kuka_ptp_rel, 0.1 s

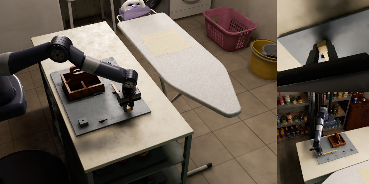R joints 27 78 35 9 72 60, 637 -257 34, -1 18 -98, -100 0 1, 23. Torso joints 570. Base. Camera 175 -1435 1198, 31 70 -64, 91 -42 -2

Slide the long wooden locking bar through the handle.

PTP_REL {A1 0.02, A2 -0.32, A3 0.28, A4 0.00, A5 0.05, A6 -0.01}
GRIP(1.1)
